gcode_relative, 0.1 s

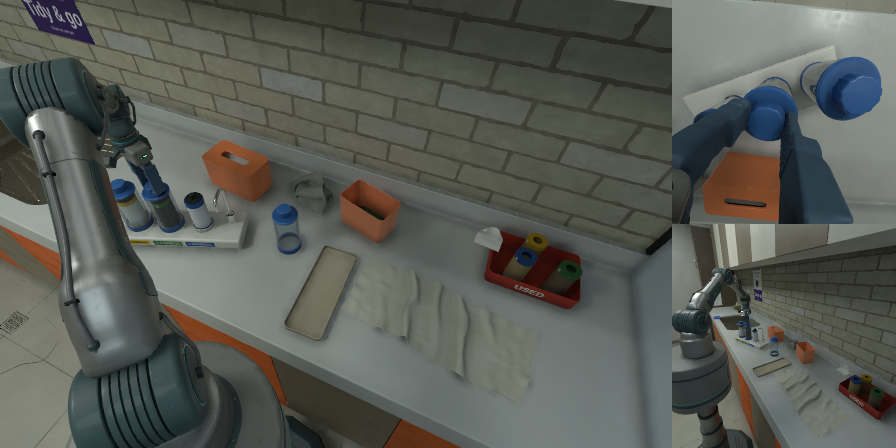R 404 570 204, 0 1 -100, 9 100 0, 40. Base. Camera 49 -263 901, 56 34 -76, 53 -85 1

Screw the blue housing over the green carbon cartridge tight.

G91 G1 X1.3 Y-0.6 Z0.9 A0.0 B-0.1 C-5.8 S30.7
